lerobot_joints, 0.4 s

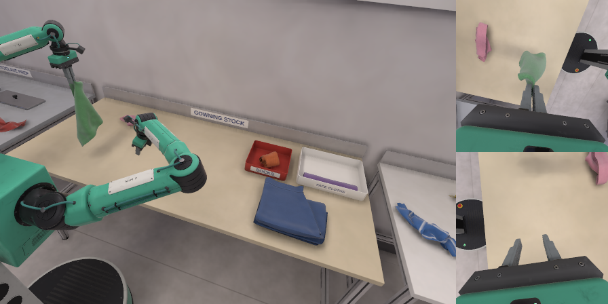R joints 125 61 -117 118 -68 61 -41, 529 -226 175, 18 40 -90, 98 -1 20, 45. L joints 131 24 -101 72 -57 106 -38, 601 132 421, 1 0 -100, -100 -4 -1, 4. Torso joints 530. Base. Camera -244 -822 901, 76 17 -62, 27 -96 7
{"right_j1.pos": 124.8, "right_j2.pos": 60.8, "right_j3.pos": -116.6, "right_j4.pos": 118.2, "right_j5.pos": -67.8, "right_j6.pos": 61.0, "right_j7.pos": -40.6, "right_grip.pos": 41, "left_j1.pos": 130.8, "left_j2.pos": 23.5, "left_j3.pos": -100.6, "left_j4.pos": 72.1, "left_j5.pos": -56.8, "left_j6.pos": 106.4, "left_j7.pos": -37.9, "left_grip.pos": 4, "t1.pos": 529.7, "forward.pos": 0.0, "left.pos": 0.0, "turn_left.pos": 0.0}

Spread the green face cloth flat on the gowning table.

{"right_j1.pos": 124.8, "right_j2.pos": 60.8, "right_j3.pos": -116.7, "right_j4.pos": 118.2, "right_j5.pos": -67.9, "right_j6.pos": 61.0, "right_j7.pos": -40.6, "right_grip.pos": 41, "left_j1.pos": 131.0, "left_j2.pos": 23.1, "left_j3.pos": -100.8, "left_j4.pos": 72.4, "left_j5.pos": -56.0, "left_j6.pos": 106.5, "left_j7.pos": -40.0, "left_grip.pos": 0, "t1.pos": 530.0, "forward.pos": 0.0, "left.pos": 0.0, "turn_left.pos": 0.0}
